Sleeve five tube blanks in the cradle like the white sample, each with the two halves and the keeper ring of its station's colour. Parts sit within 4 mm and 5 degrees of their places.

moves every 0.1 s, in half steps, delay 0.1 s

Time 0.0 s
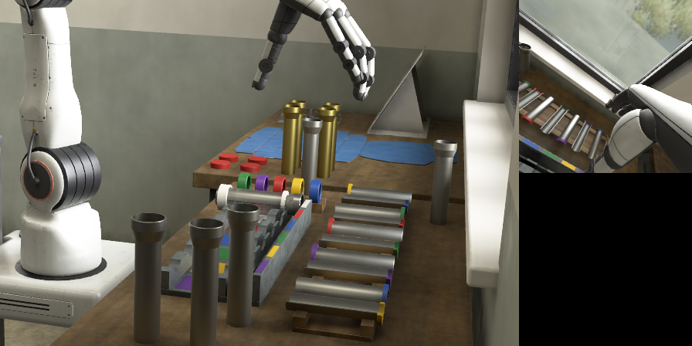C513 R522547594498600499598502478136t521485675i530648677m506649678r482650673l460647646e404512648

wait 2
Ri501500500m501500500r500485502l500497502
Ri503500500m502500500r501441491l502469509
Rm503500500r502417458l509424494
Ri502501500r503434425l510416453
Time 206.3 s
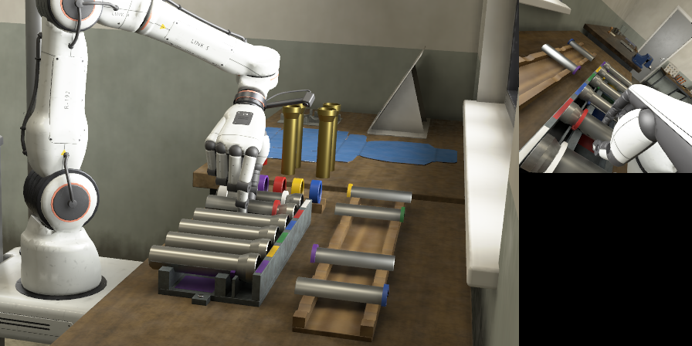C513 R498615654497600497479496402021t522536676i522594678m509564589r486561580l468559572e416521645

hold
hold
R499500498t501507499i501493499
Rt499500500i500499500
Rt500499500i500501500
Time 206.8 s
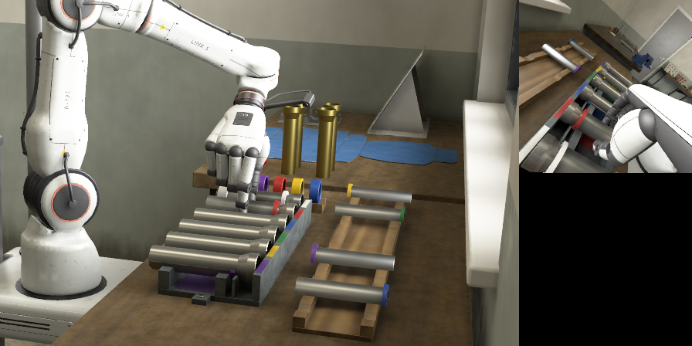C513 R498615655497600497479496402022t522536677i522594678m509564589r486561580l468559572e416521645

Rt500499500i500502500
Rt500498500i500502500
Rt500498500i500502500
Rt500495500i500506500m500498506r500499502l501498504
Rt500497500m500497510r500497509
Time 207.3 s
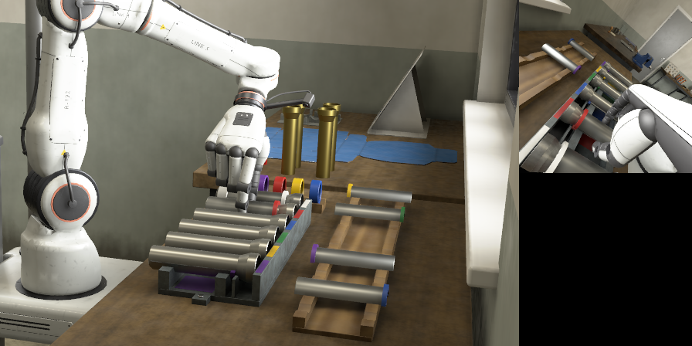C513 R498615655497600497479496402028t522532677i522599678m509563590r486560580l469558573e416521645

Rt500499500m500498511r500499507l501498508
Rm499500509r500499504l501499506
Rm499501506r500500503l500500504
Rl500500502
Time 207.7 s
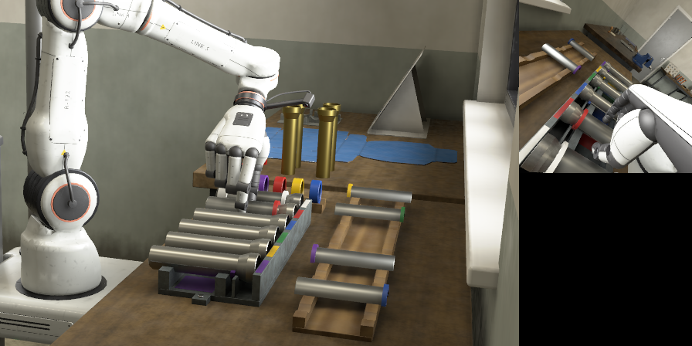C513 R498615655497600497479496402030t522531677i522603678m509562603r486558588l469556581e416521645

Rm500500502r500500503l500500503
Rr500500503
Rr500500503l501500502
Rr500499502l501499501
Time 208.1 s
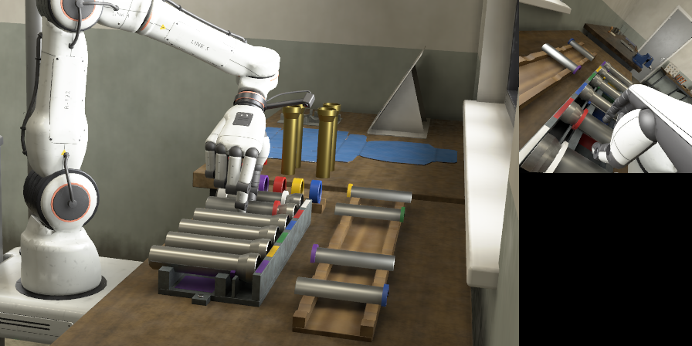C513 R498615655497600497479496402030t522531677i522603678m509561605r486558593l470556584e416521645

hold
Rr500499501
hold
hold
hold
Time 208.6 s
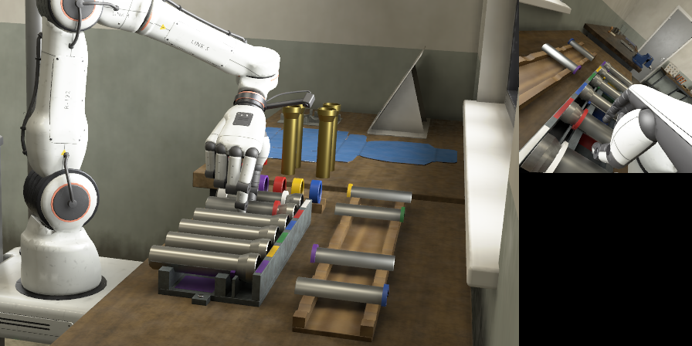C513 R498615655497600497479496402030t522531677i522603678m509561605r486557594l470555585e416521645

hold
hold
hold
hold
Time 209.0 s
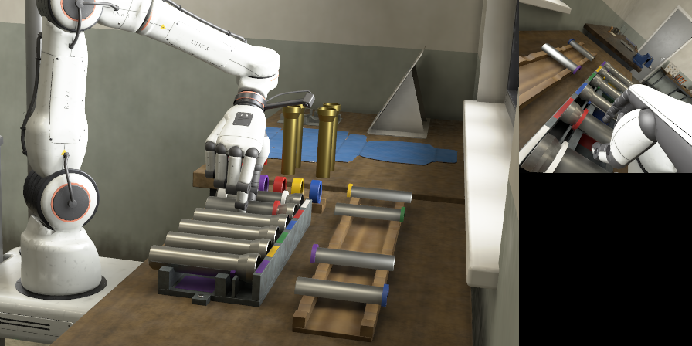C513 R498615655497600497479496402030t522531677i522603678m509561605r486557594l470555585e416521645

hold
hold
hold
hold
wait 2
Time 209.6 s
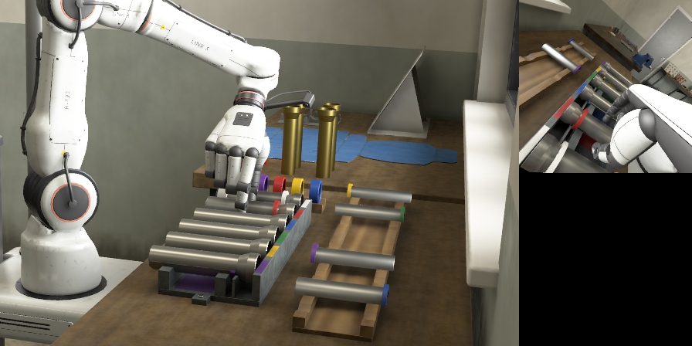C513 R498615655497600497479496402030t522531677i522603678m509561605r486557594l470555585e416521645

hold
hold
hold
hold
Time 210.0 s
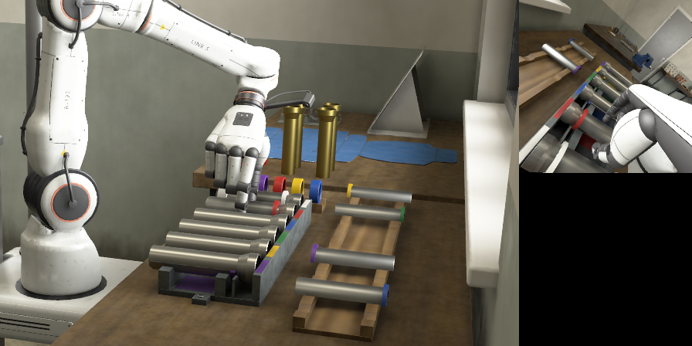C513 R498615655497600497479496402030t522531677i522603678m509561605r486557594l470555585e416521645

R499498498t499505500i499494500
R497496499
Rt500505500i500493499
R499498498t500499500i500493499
Ri500494500
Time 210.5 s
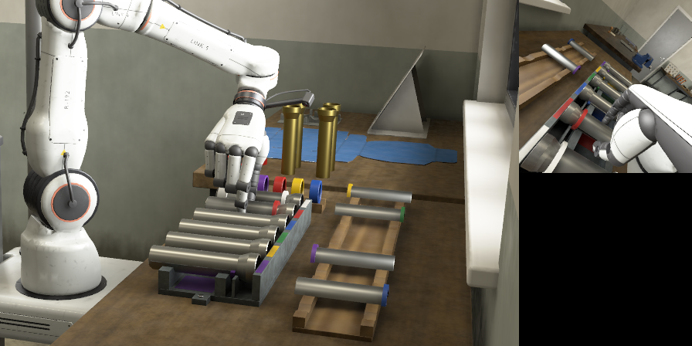C513 R498615655497600497479496402023t521534677i522595678m509561605r486557594l470555585e416521645

Rt500501500i499500500
R499498498t501506499i501497499m500500498r500501498l500501498
Rt501507499m500500496r500500496l501500496
Ri500495499m500500495r500500496l501501496
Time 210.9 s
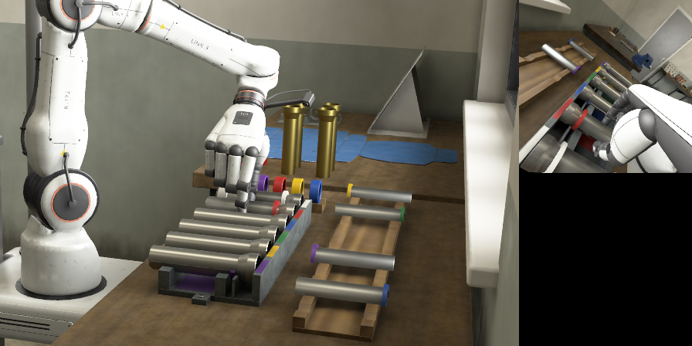C513 R498614655497600497479496402021t521535677i522594678m509562603r486557592l470556583e416521645

Rm500500495r500500496l501501496
Rm500500495r500500496l500501496
Rm500500496r500501496
Rm500501497l500501498
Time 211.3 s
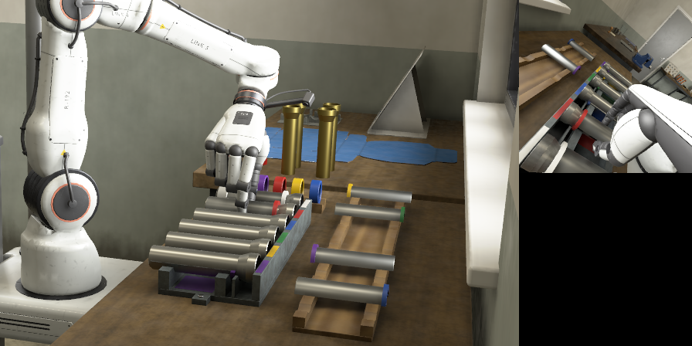C513 R498614655497600497479496402021t521535677i521594678m509562597r486557586l470557578e416521645

Rm500501498r499502498l500501498
hold
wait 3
R497500499498500501500
R498498501496500502500
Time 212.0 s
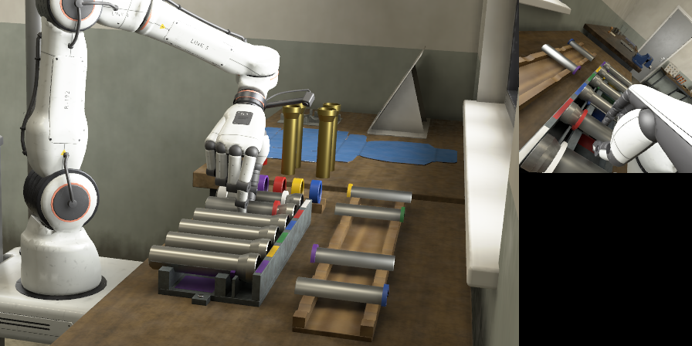C513 R498614655497600496479496402022t521535677i521593678m509563595r486559584l469558576e416521645

R498498501496500502500
R500498500496500502500
R500500500496500500500
R500500500494500501500
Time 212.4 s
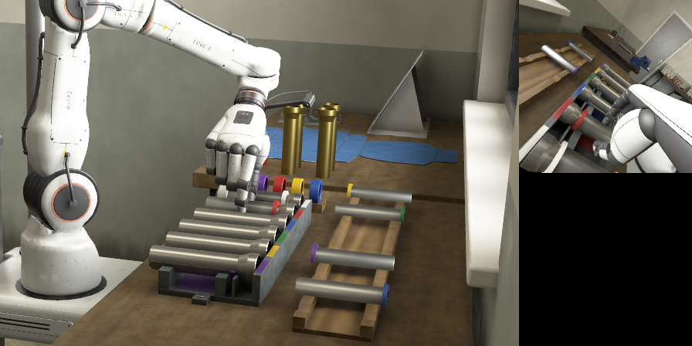C513 R498614655496600493479492403021t521536677i521594678m509563595r486559584l469558576e417521646

R500498500495500503500
R500498500496500502500
R499498498496500502500
R500498500
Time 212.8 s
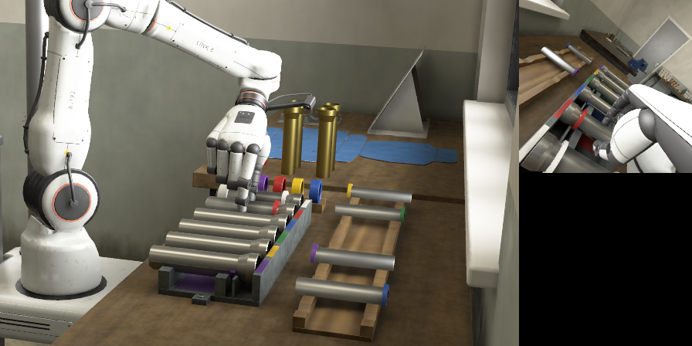C513 R498614655495599489479488403021t521536677i521593678m509563595r486559584l469558576e419521647

R500500500497500499500
hold
hold
hold
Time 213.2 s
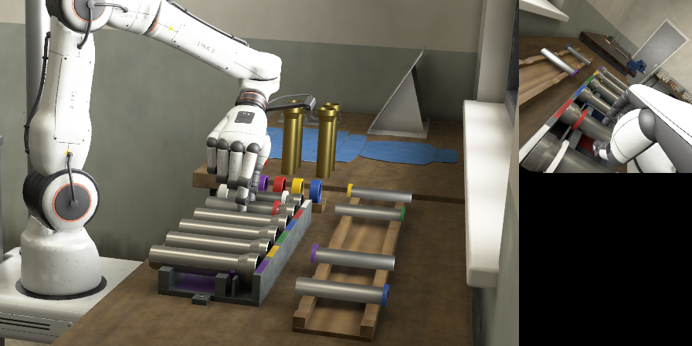C513 R498614655495599488479487403021t521536677i521594678m509563595r486559584l469558576e420521648

hold
R499498498498500501500
hold
R499500498498500501500t499505499i501496499m500500499r500501499
R500500500496500502500
R500500500496500502500
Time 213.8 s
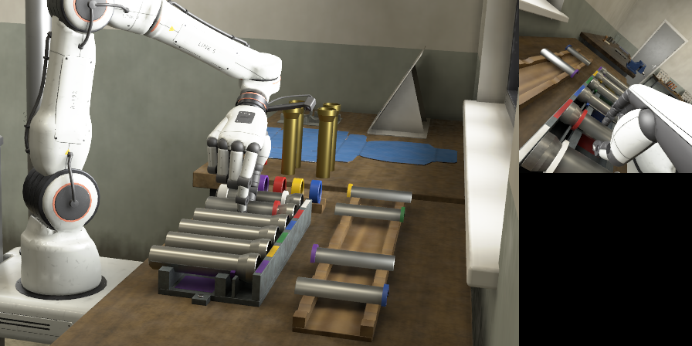C513 R498614655494599487479486403021t521536677i522593678m509563594r486559584l469558576e421522648

R500500500496500500500
R500500500496500500500
R500502500496500502500
R499502498496500502500
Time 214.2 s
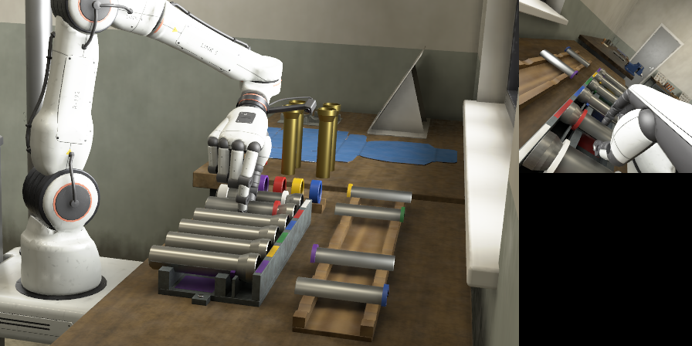C513 R498614655494598483479482404021t521536676i522594678m509563594r486560584l469558576e423522649

hold
hold
hold
Rt500502500i500498500
Rt500501500i500500501
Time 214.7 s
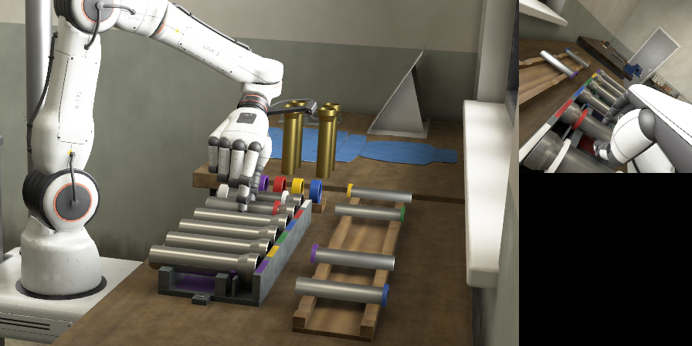C513 R498614655493598482479481404021t521536676i522594678m509563594r486560584l469558576e423522650

Rt500499500i500501500
Rt500498500i500501500
R499500498t500498500i500502499
Rt500497500i500503500
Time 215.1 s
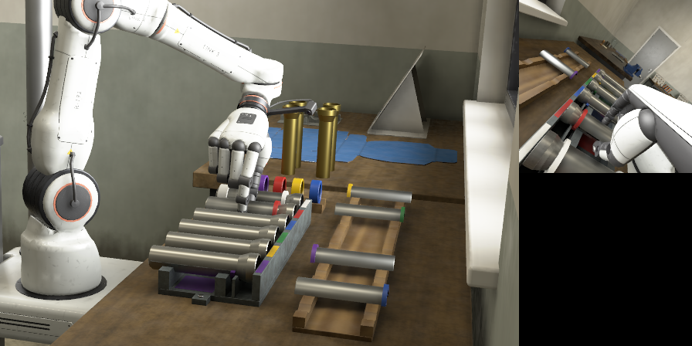C513 R498614655493598482479481404024t521534677i522596678m509563594r486560584l469558576e423522650

Ri500504500m500500501r500500501l500500501
Rm500498505r500498504l501498503
Ri500502500m500500508r500497505l501498506
Rt501500500m500500508r500497505l501499506
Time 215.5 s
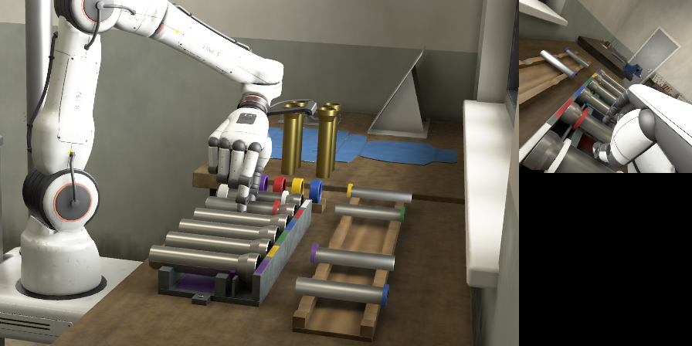C513 R498614655493598482479481404027t520532677i522600678m509561599r486557588l470556579e423522650

Rm500500503r500499504l500500505
Rm499500503r500500503
Rm499500503r500501502
Rr500501502
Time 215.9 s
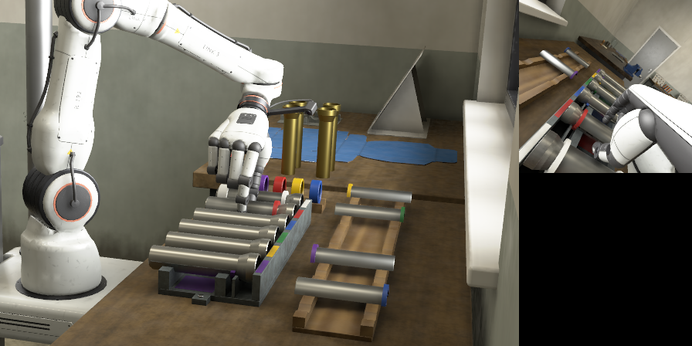C513 R498614655493598482479481404028t521532676i522601678m509561605r486557592l470556584e423522650

hold
Ri499500500
hold
R499496498
R498494496
R498490496502500499500
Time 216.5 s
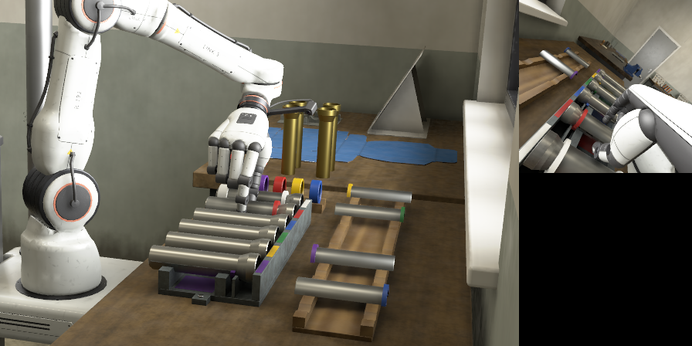C513 R498614655493598482479481404028t521532676i521601678m508561605r486557593l470556584e423522650

R497488497504500498500
R497484497506500499500
R497480495508500498500
R498478492508500498500
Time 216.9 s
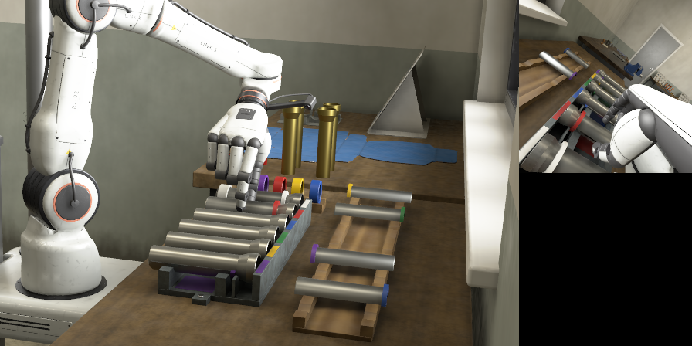C513 R498611655494599485479484403028t521532676i521601678m508561605r486557593l470556584e420521647

R497480488508500498500
R497482484507500497500
R495484480507500497500
R493488479505500497500
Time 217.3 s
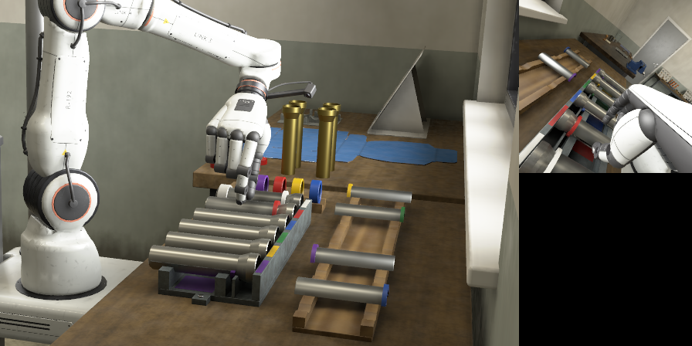C513 R497607653496600491479491403028t521532676i521601678m508561605r486557593l470556584e415521644

R494492478504502498500
R495494480
R495498485502500499500
R495500489
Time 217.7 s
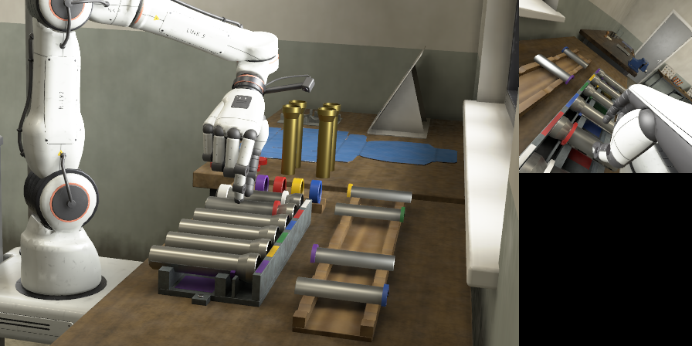C513 R496606649497600495478494403028t521532676i521601678m508561605r486557593l470556584e411521642

R498502490
hold
hold
R499500498
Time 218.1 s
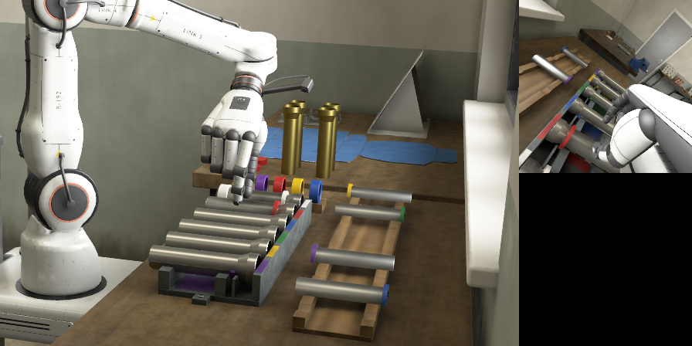C513 R496606647497600495478494403028t521532676i521601678m508561605r486557593l470556584e410521642

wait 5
R500500500
R500502500
R499502498
R499502498
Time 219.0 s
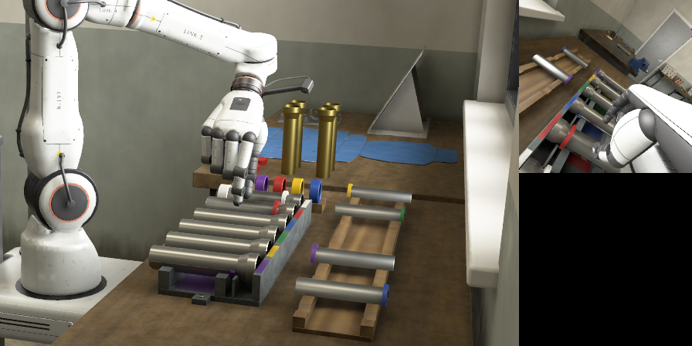C513 R496607647497600495478494403028t521532676i521601678m508561605r486557593l470556584e411521642

R497502499503500501500
R497504499
R499498498500500500500
hold
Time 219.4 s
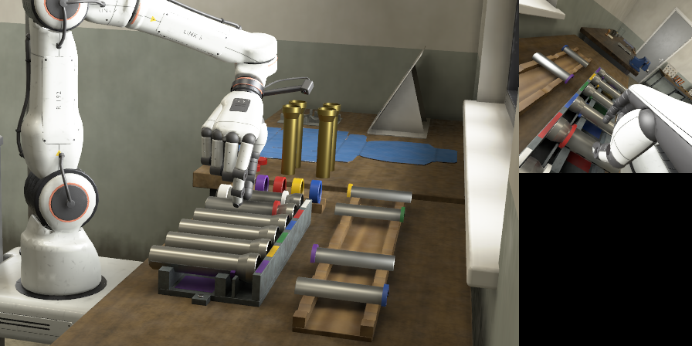C513 R496607647497600496478495402028t521532676i521601678m508561605r486557593l470556584e410521642

hold
R499500498
hold
hold
R499500498
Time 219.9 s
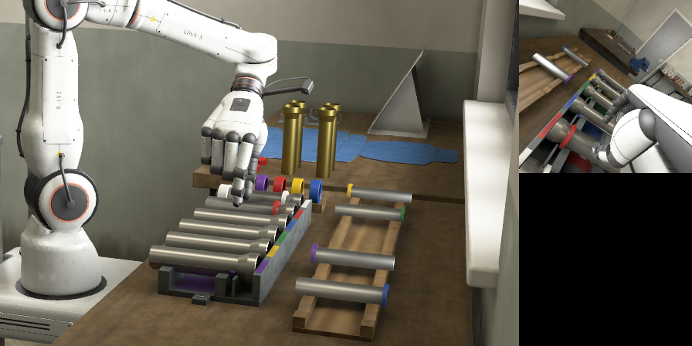C513 R496607647497600495478495403028t521532676i521601678m508561605r486557593l470556584e410521642

R499502498
R500502500
R498502501
R498502501
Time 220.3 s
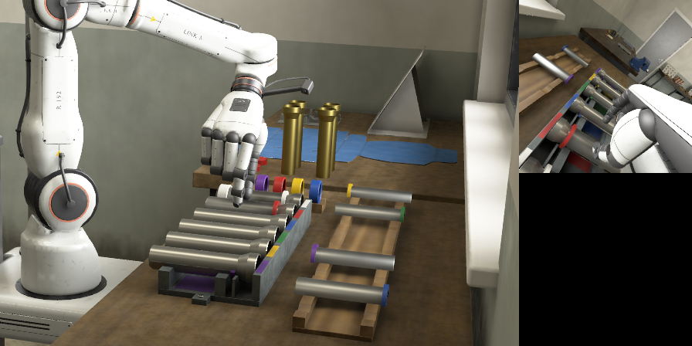C513 R496607648497600496478495403028t521532676i521601678m508561605r486557593l470556584e411521642

R500502500
R500500500
R498500501
hold
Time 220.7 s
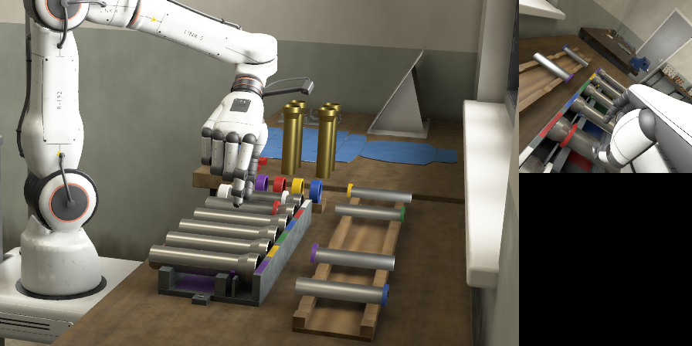C513 R496607648497600496478495403028t521532676i521601678m508561605r486557593l470556584e411521642

hold
hold
hold
R499496498
R500492500
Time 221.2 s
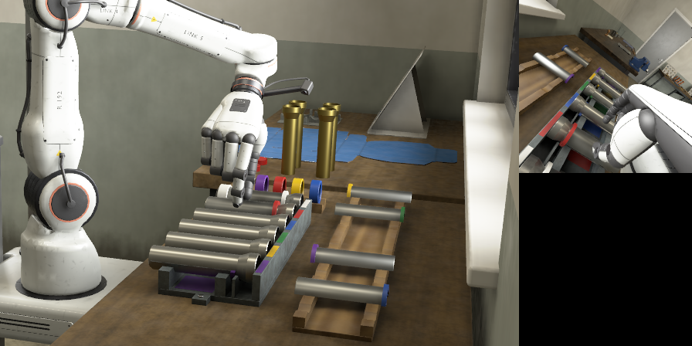C513 R496607648497600495478495403028t521532676i521601678m508561605r486557593l470556584e411521642

R500484500
R500480500
R499486498
hold
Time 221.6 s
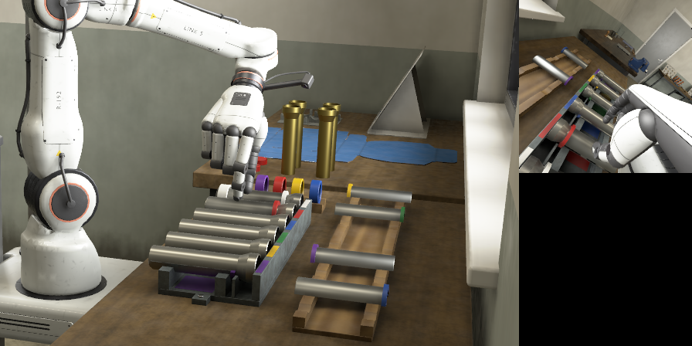C513 R496604648497600496478495402028t521532676i521601678m508561605r486557593l470556584e410521642

R499500498
hold
hold
hold
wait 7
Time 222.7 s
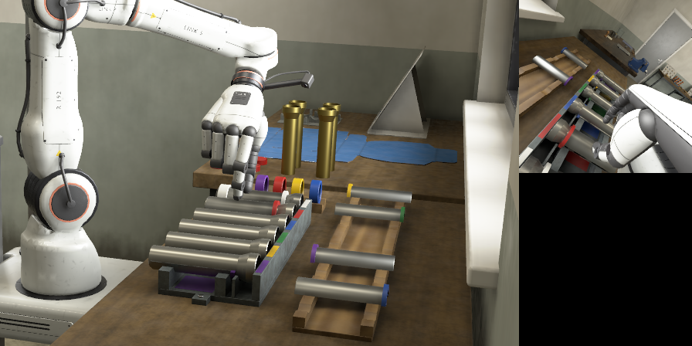C513 R496604648497600495478495403028t521532676i521601678m508561605r486557593l470556584e410521642

hold
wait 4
R500490496t500496500i500504500
R502478490
R507468481
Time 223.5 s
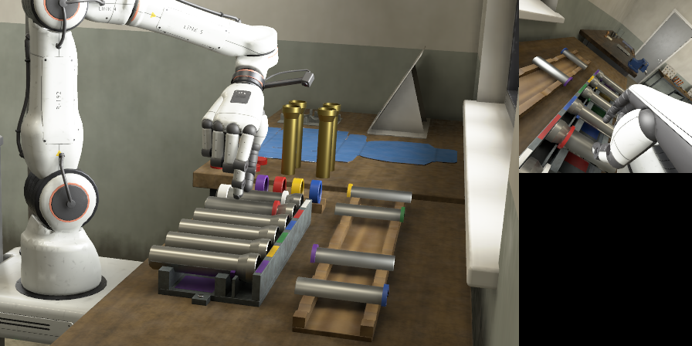C513 R496602647497600495478495402033t521529676i522605678m508562605r486557593l470556584e410521642

R513466472
R521474455t500499500
R529486438502500499500
R532494426
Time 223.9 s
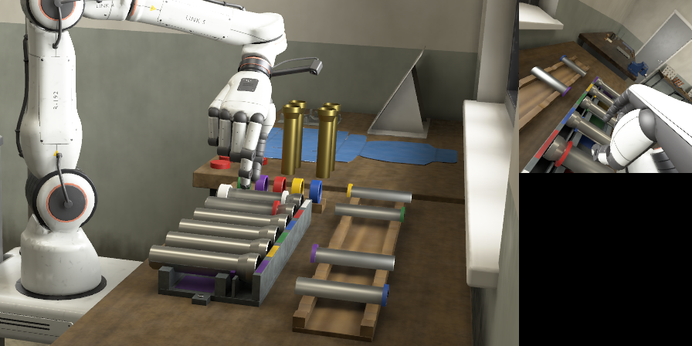C513 R501596638497600497478496402034t521528676i522605678m508562605r486557593l470556584e409521642

R532494421
R536496420499500498500
R539498418
R537496417499500498500
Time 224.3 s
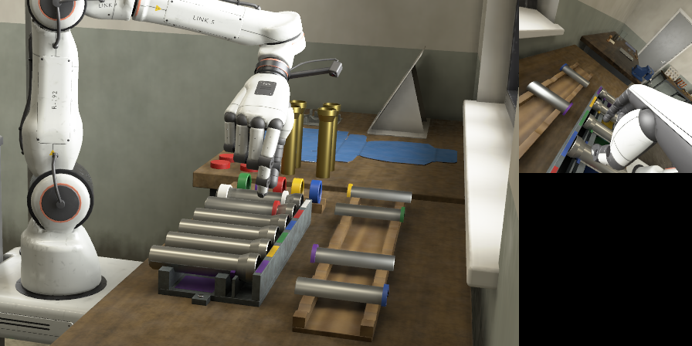C513 R509596621497600498478498402035t521528676i522605678m508562605r486557593l470556584e413521643

R533496414499500498500
R534494416500500496500
R536496420
R537500417
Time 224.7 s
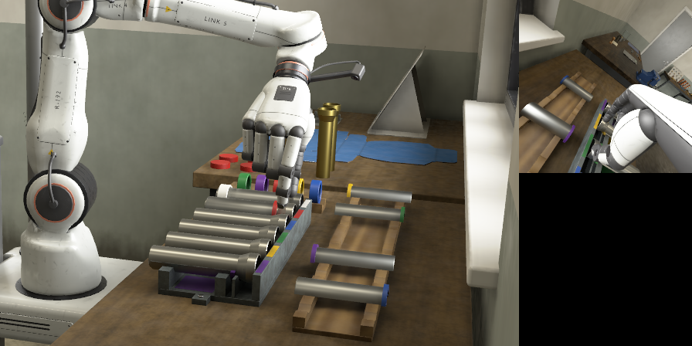C513 R517595603497600500478499402035t521528676i522605678m508562605r486557593l470556584e419521643

R535506418
R537510419
R539512422
R540516424
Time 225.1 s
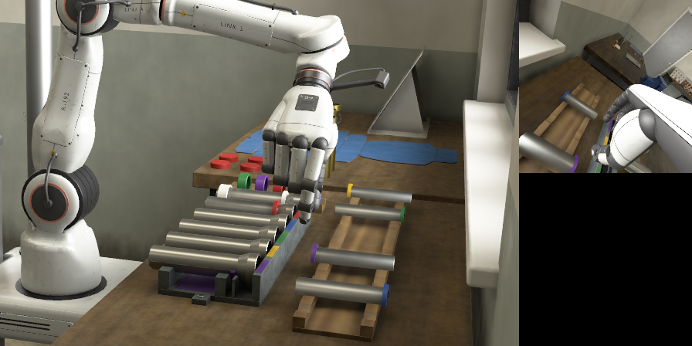C513 R525597585497600500478499402035t521528676i522605678m508562605r486557593l470556584e429523640

R540516424
R535518427
R530522427
R525532440
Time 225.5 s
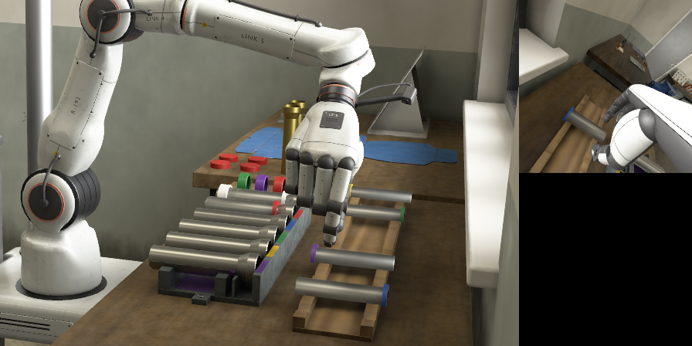C513 R533601568497600500478499402035t521528676i522605678m508562605r486557593l470556584e440526634

R520544453
R510550473
R500550491
R498540501
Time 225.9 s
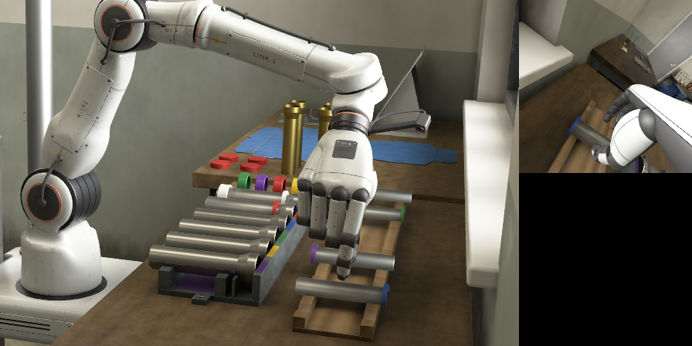C513 R536612561497600499478499402035t521528676i522605678m508562605r486557593l470556584e445528631

R498528501
R498514501
hold
hold
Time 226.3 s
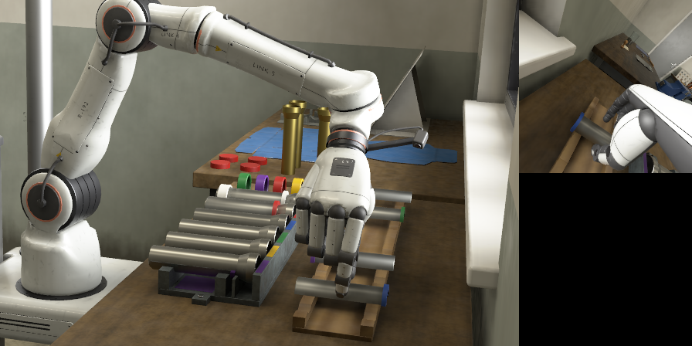C513 R536616561498600499478498402035t521528676i522605678m508562605r486557593l470556584e445528631

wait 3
R497498503
hold
R498498501
hold
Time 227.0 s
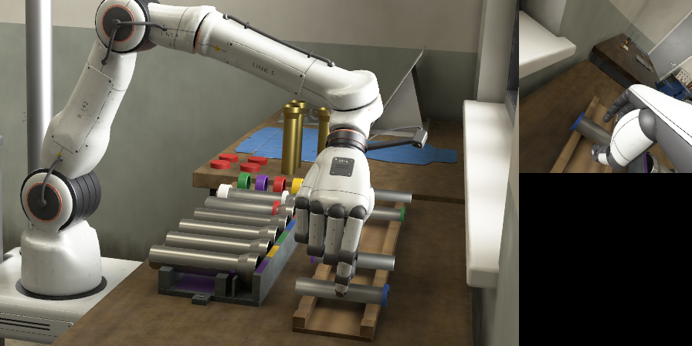C513 R536616562498600499478498402035t521528676i522605678m508562605r486557593l470556584e445528631

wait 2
R497502499
R497504499500502500500
R497506499
R499508498
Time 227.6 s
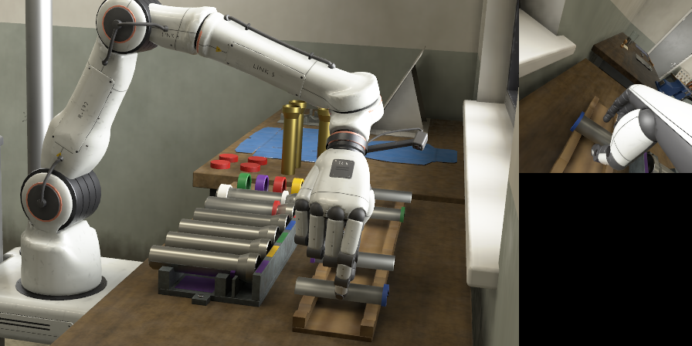C513 R536617561498600499477498403035t521528676i522605678m508562605r486557593l470556584e446528631

R499510498
R499510498
R498510501
R498510501
